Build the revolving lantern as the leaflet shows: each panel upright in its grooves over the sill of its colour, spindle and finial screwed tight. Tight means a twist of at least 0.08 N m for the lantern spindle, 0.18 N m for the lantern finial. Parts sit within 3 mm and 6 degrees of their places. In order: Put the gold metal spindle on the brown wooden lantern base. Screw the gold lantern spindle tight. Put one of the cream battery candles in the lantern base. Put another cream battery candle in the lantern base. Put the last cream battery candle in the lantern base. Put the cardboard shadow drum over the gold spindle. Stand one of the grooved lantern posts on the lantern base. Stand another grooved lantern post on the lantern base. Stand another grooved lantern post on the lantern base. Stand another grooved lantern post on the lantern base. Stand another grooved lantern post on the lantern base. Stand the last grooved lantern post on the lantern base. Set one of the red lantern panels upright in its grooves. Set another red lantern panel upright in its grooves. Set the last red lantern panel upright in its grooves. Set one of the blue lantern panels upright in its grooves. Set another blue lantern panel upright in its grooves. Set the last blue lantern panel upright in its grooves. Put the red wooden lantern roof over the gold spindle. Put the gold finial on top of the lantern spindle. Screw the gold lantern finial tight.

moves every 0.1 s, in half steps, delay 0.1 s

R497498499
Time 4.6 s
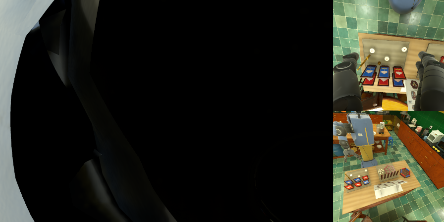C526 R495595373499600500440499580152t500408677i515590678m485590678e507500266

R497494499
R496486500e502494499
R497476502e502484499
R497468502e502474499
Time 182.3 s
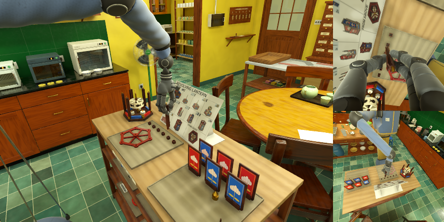C526 R492618496497600496437495422002t500487676i515512678m485511678e462482407

R419490608499440498500
R420488610499440498500
R419490608499440498500
R419490608500440500500
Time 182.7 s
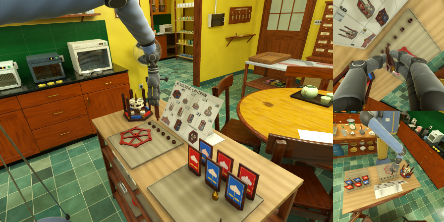C526 R475616519500600495478495403002t500487676i515512678m485511678e456477429

R419490608498440501500e456508606
R419498608497442499500e451520609
R423508606497444499500e445520608
R436522586497454499500e448524594
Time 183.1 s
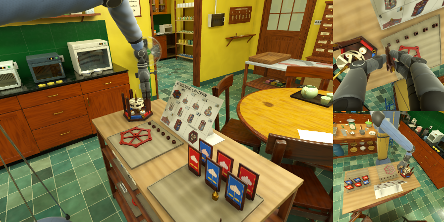C526 R459615542503600494522493403002t500487676i515512678m485511678e447477451

R453536561499466498500
R474546530500480500500
R490542511
R497524502
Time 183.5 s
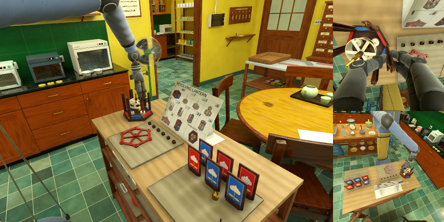C526 R449623556505600493547491412002t500487676i515512678m485511678e438481466

R497506499
hold
hold
R494498499
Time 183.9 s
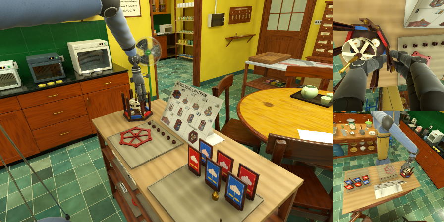C526 R449626556505600493547492412002t500487676i515512678m485511678e438484467

R495500496
R495502496
R497504499
R497508499
